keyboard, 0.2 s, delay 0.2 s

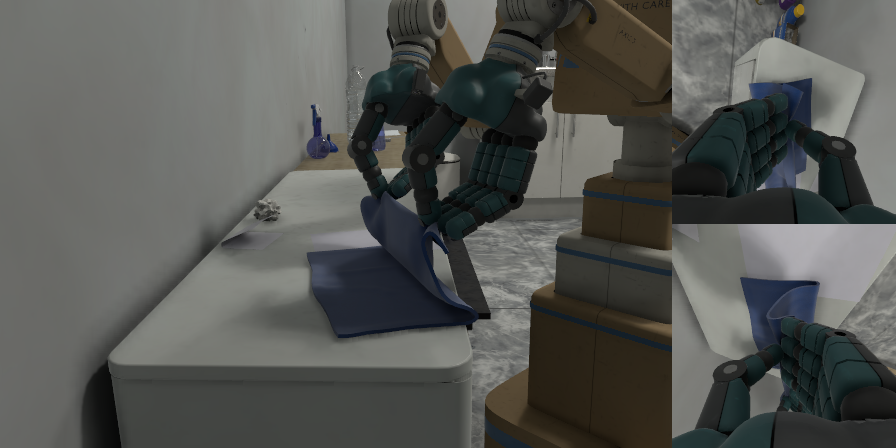R 72 172 894, -22 90 -37, 95 27 11, 0, tips 0 -14 179, 43 7 183, 14 7 183, -14 7 183, -43 7 183. L 120 169 703, -43 89 -13, -89 -44 -13, 0, tips 0 15 179, 43 -5 183, 14 -5 183, -14 -5 183, -43 -5 183. Camera 292, -1 25 97, 100 4 0

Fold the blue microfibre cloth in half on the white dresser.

R> d3 L> d2
